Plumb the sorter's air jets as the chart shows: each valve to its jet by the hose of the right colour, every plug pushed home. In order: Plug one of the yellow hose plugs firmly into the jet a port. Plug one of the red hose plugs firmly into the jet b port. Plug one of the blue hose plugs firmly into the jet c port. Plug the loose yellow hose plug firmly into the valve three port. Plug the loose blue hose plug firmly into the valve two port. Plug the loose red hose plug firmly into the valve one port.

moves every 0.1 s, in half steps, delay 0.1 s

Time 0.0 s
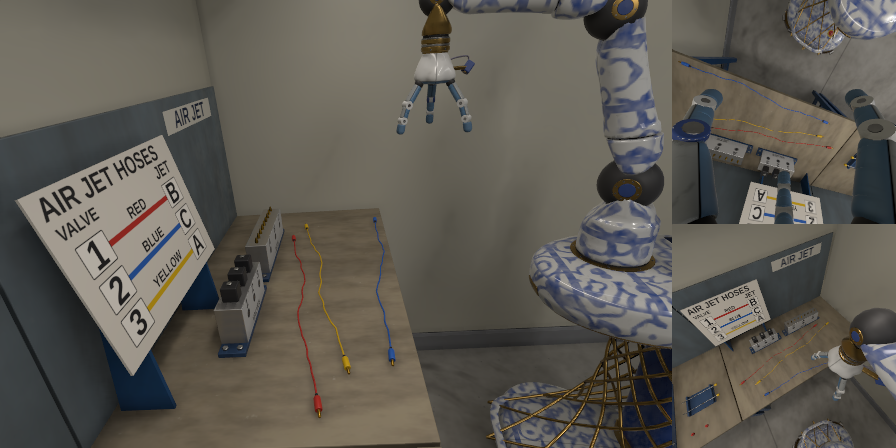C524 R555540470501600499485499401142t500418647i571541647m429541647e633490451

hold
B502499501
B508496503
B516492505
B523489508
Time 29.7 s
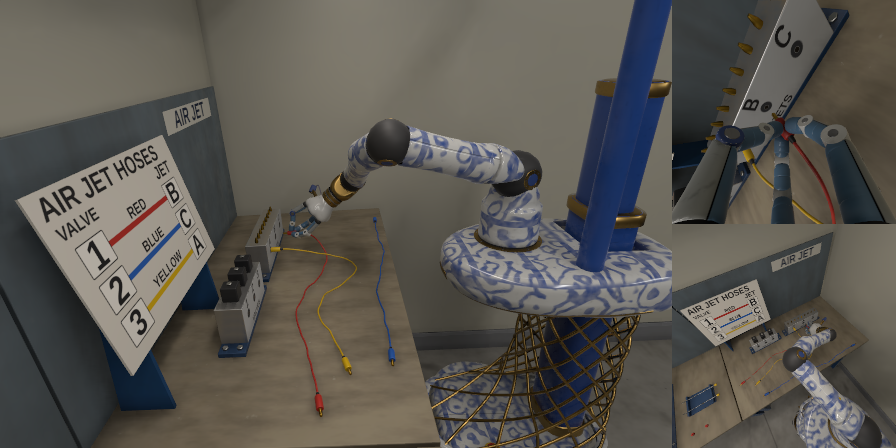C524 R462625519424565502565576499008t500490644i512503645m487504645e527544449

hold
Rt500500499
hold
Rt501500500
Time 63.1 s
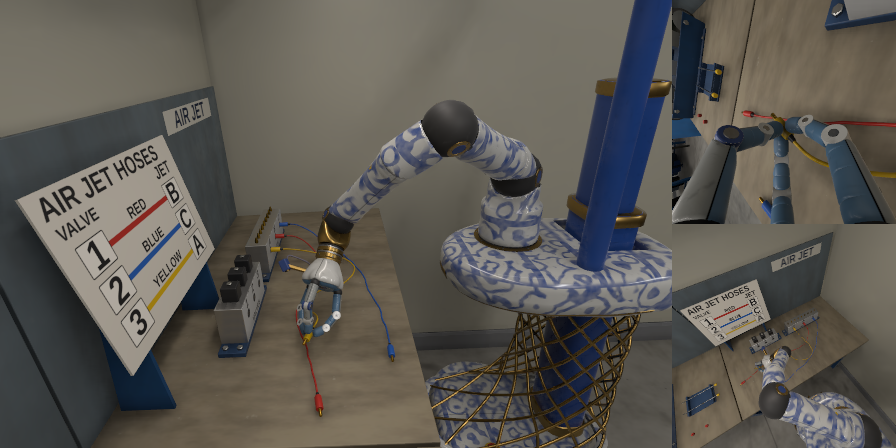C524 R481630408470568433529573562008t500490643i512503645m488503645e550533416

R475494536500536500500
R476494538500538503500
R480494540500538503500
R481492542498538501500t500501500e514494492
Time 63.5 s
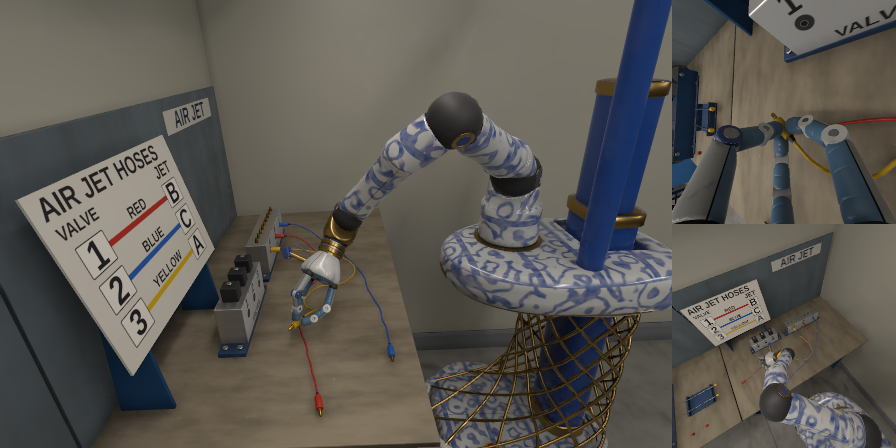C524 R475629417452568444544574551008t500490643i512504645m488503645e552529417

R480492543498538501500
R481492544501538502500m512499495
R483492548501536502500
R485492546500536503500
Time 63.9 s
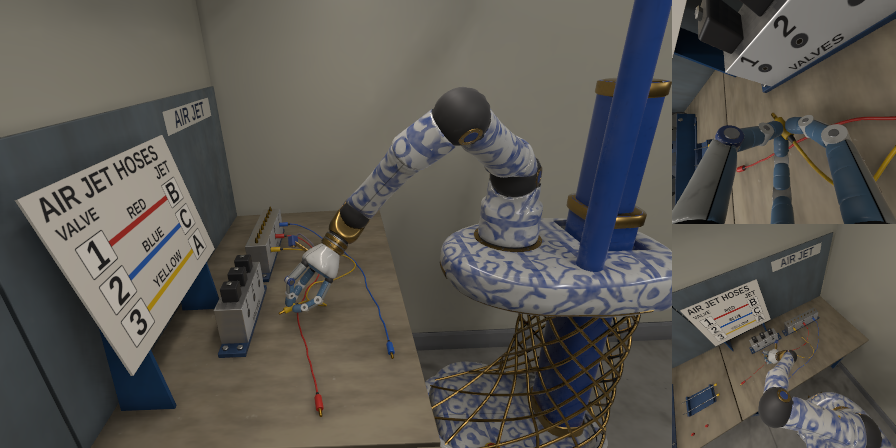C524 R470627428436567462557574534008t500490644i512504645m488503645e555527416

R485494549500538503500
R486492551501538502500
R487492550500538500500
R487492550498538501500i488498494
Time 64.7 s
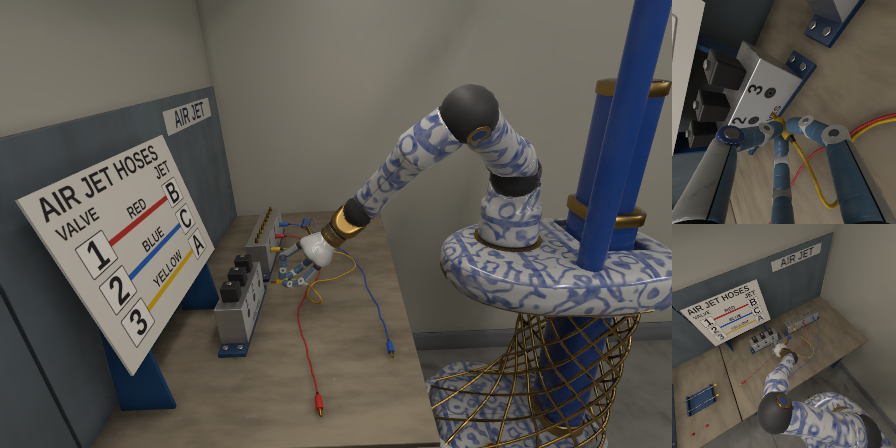C524 R464624450424565497565576501008t500490644i512504645m488503645e557527414

R482512506t500499500i491498496m511500496
R488508501502502499500t500498501i492499497m509501497
hold
Rt500498501i495500498m506501498
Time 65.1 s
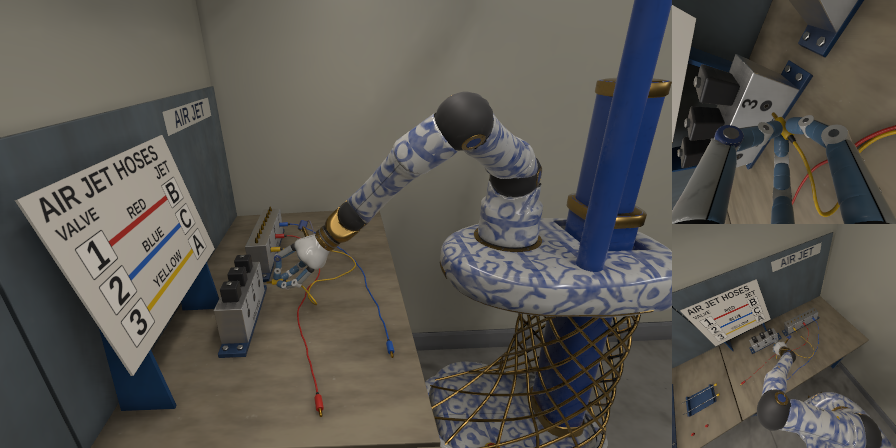C524 R461626451425566501566575499009t500489644i512504646m487504646e555529414

Ri496500498m504501498
Ri494499498m506500498
Rt500501500i492498497m507499497
Rt500502499i491497496m509498496
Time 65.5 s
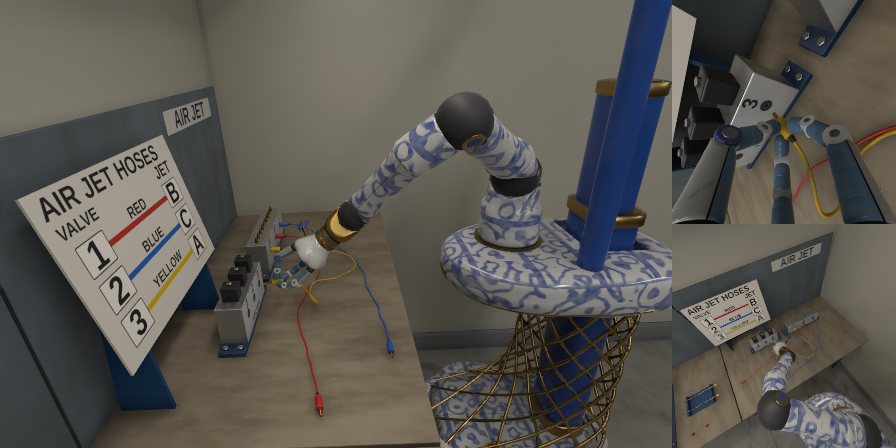C524 R461626451425566501566575499011t500488645i513505646m487504646e555529414

Rt500503498i490497495m510498495
Rt500503498i489496494m511498495
Rm511498495
R506500501t500499500i492498496m508499496
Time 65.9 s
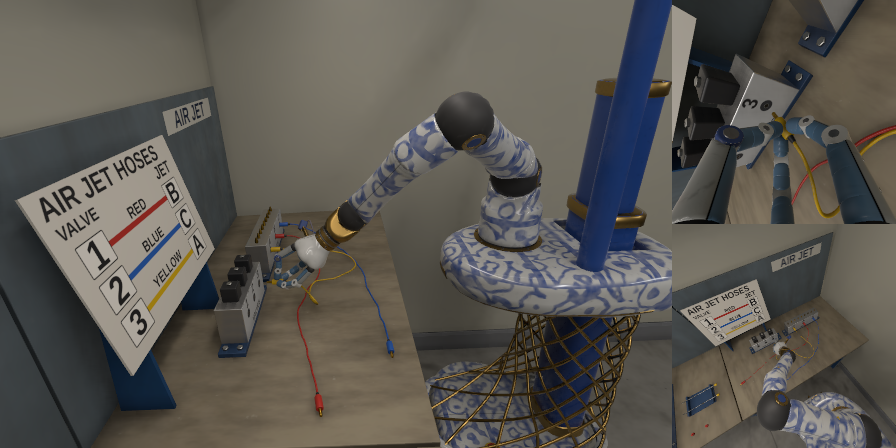C524 R461626451425566501566576499008t500490643i512504645m488503645e555529414

R516500501500500497500t500494502i499502499m501503499
R528498501500500493500t500489503i505506501m495507501
R540498500498500491500t500490503i507506501m493508502
R537500500500500493500i507505501m494507502
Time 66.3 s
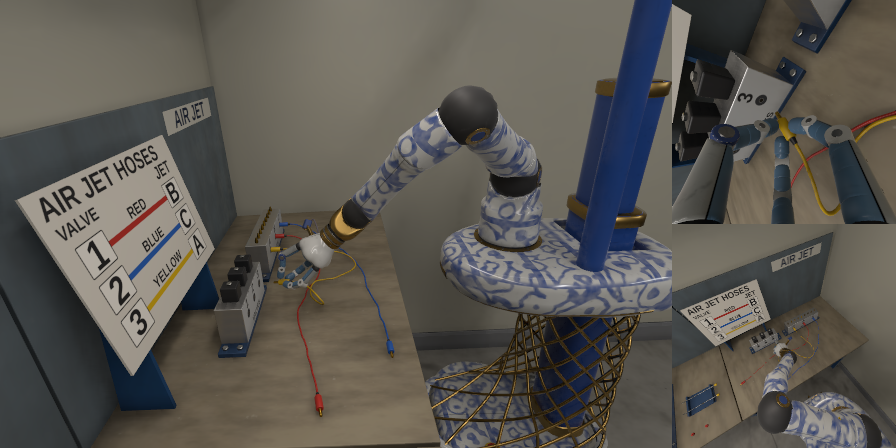C524 R467626451427569501569573499021t500481646i516509646m484508646e558526414

R527500500501500494500i504502501m497503501
R516500501i501501500
hold
hold
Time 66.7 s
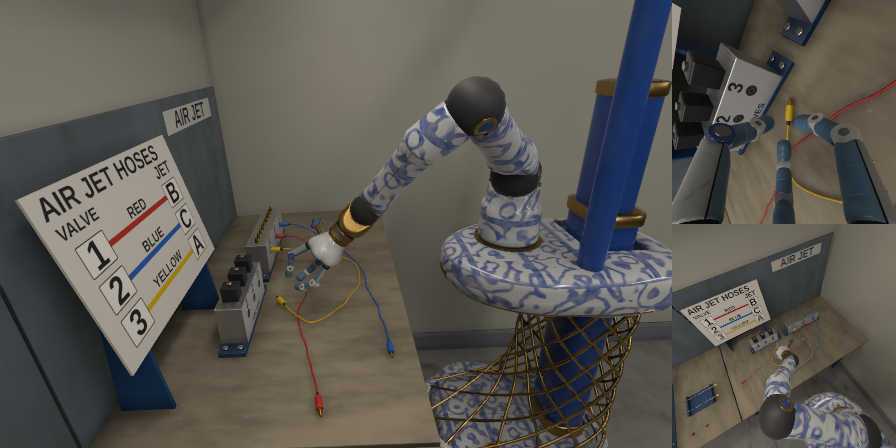C524 R471626451429570501570571499028t500478647i519511647m481511647e559524414

Rm501500500
Rt500504499i496497499m505497498
Rt500502500i498499500m502499500
Rt500503499i496498499m504498499
Rt500499501i500500501m499500501
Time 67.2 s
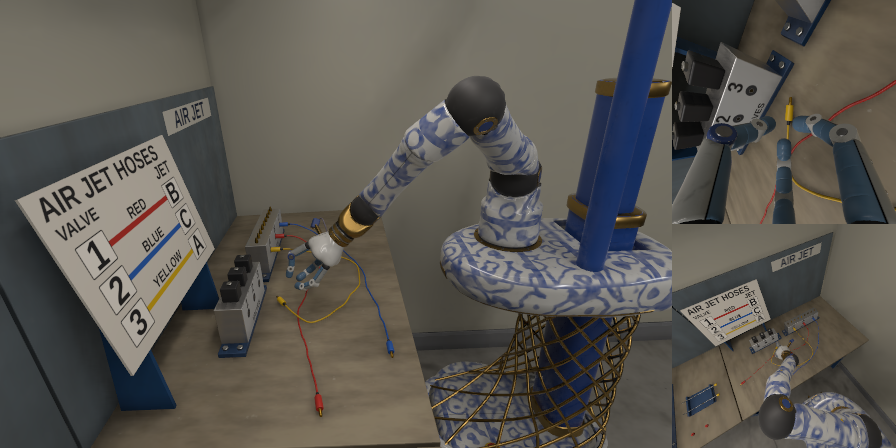C524 R471626451429570501570571499023t500481646i517510646m484510646e559524415

hold
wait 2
R499500498499504498500
R498502494499510498500
R496504491500518500500
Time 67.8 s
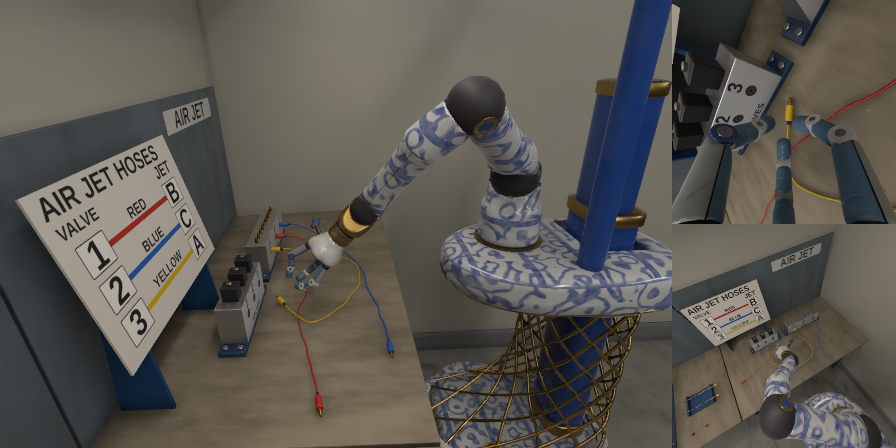C524 R471626451429571502571571498024t500480647i517510647m483509647e559523415

R496504488501526502500
R495504484500532500500
R495504484500536500500
R494506485500536500500
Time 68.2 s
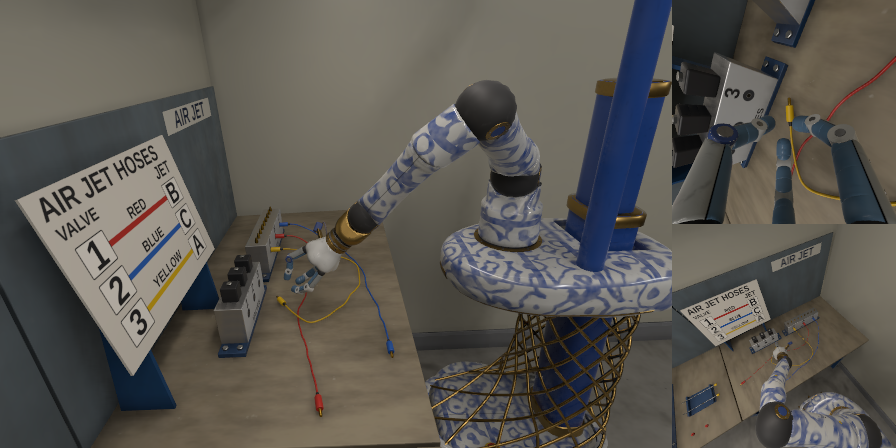C524 R470627449431571517569571482024t500480647i517510647m483510647e564526409

R494504482500536500500
R493502480500536500500
R492502483502536499500
R492504483502536499500
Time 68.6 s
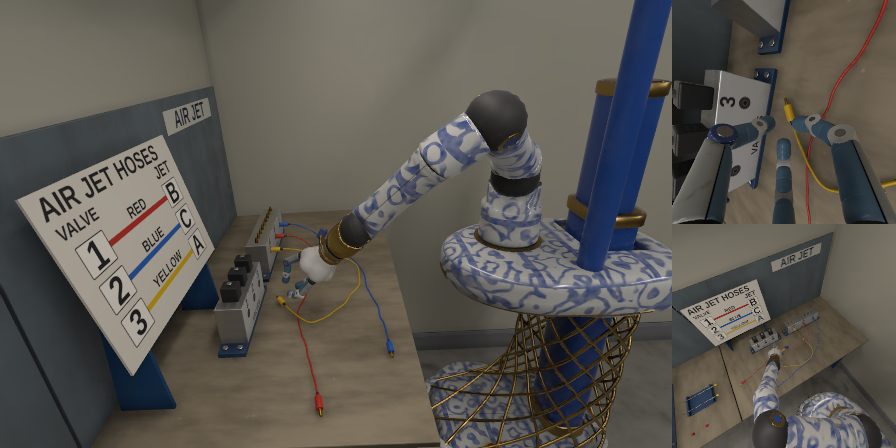C524 R468628445439571535561571464024t500480647i517510647m483510647e565530405

R494504485500534500500
R494504485500534500500
R491508484500536500500
R492510486500534500500
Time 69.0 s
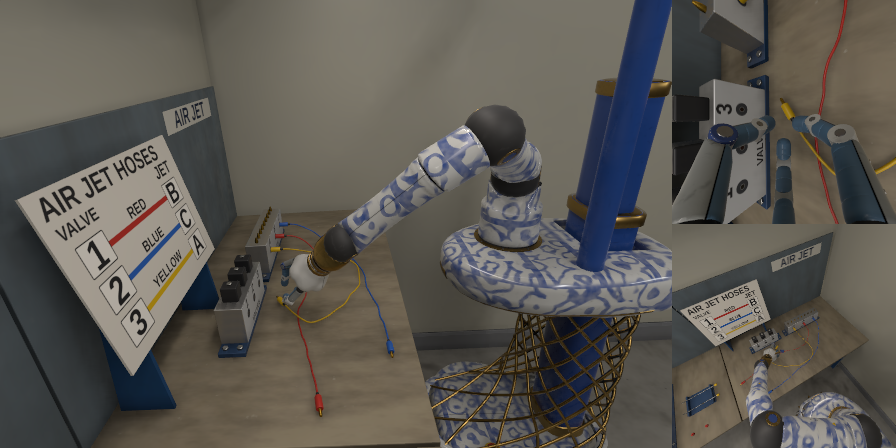C524 R467629442450571550550570450024t500480647i517510647m483510647e562537403

R495512486500528500500
R496512491500520500500
R496512495500512500500
R499508498
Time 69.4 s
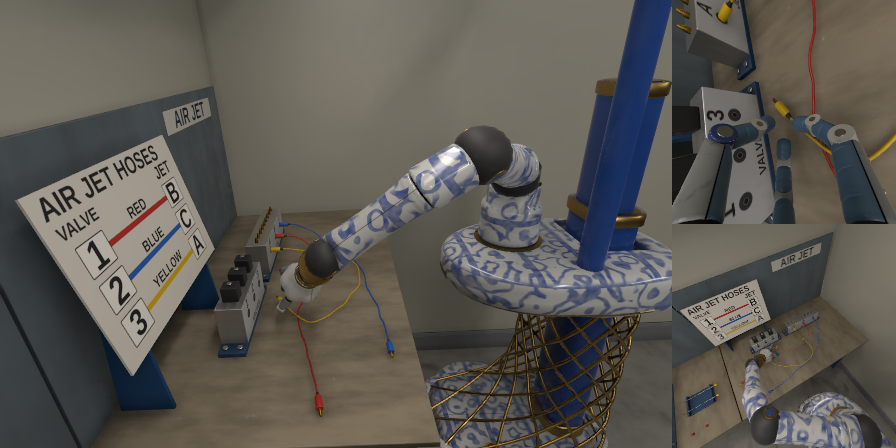C524 R466632440461571559539571441024t500480647i517510647m483510647e558543403

hold
R500500500500500500500
hold
hold
hold
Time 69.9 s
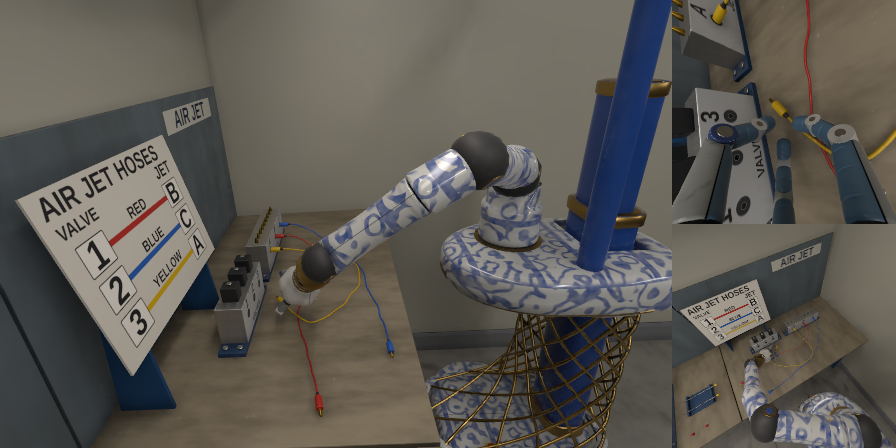C524 R466633440462571559538571440024t500480647i517510647m483510647e558544403

hold
R491500512e497508500
R482506523e486512505
R474522535500498500500
R471534542
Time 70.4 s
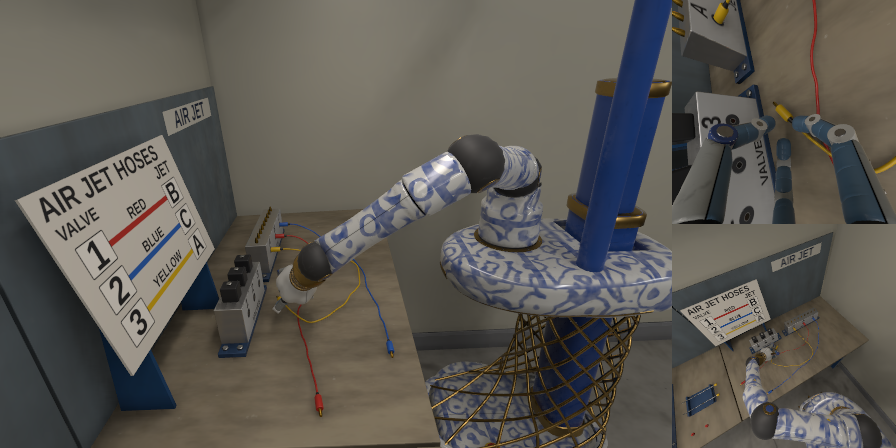C524 R463634443462571559538571441024t500480647i517510647m483510647e557545403

R480538530
R491534512
R497524502
R498524504i501505501m498505501
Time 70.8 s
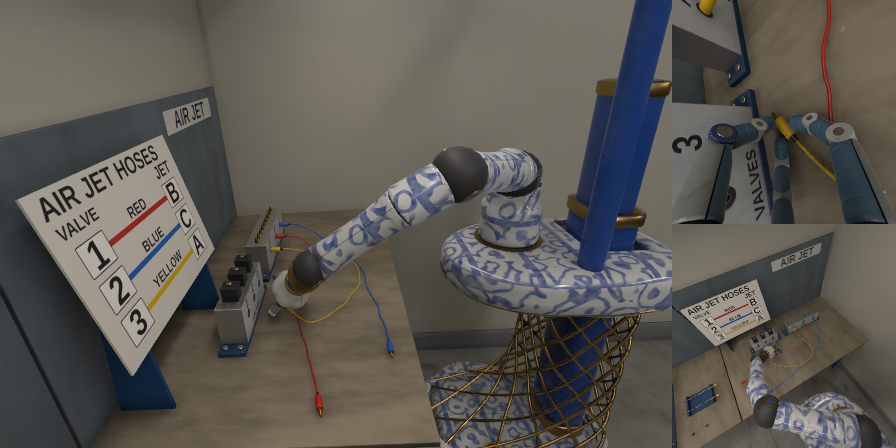C524 R460641448461571559539571441020t500480647i517504645m484505645e551550405

Ri502506502
R499518506i503509503m495508504
Ri504511504m496512505
Rt500500499i504513504m495514505
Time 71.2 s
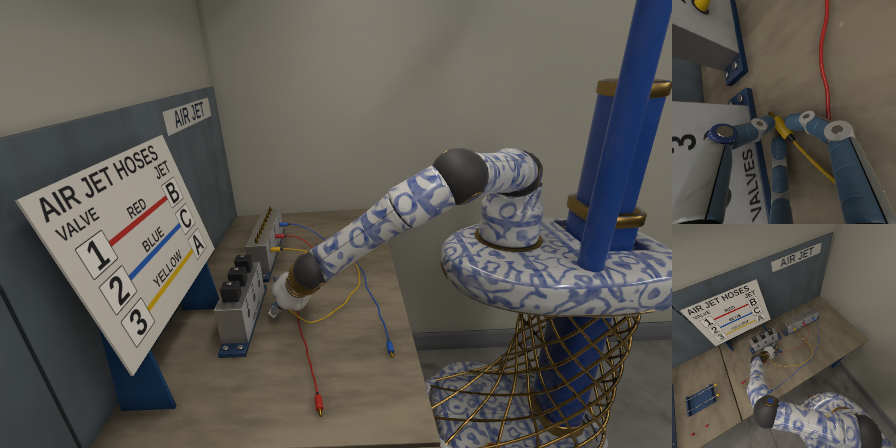C524 R460642448461571559539571441019t500480647i516501644m485501643e551551405

Ri505514505m495516506
R498518507i505516505m494517506
R498522507t500503500i500513504m498512505
Rt500504500i497507503m501507503
Rt500504500i497507503m502506503
